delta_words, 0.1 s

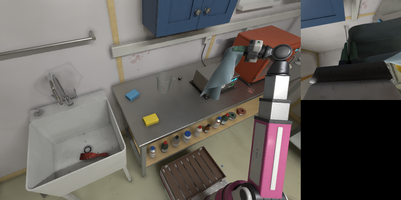R 455 398 712, -85 20 49, 21 98 -4, 2. Camera 1784, 2 75 66, 100 -3 0

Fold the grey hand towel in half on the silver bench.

R right 37 down 14 near 38 ccw 6 tipleft 3 close 2
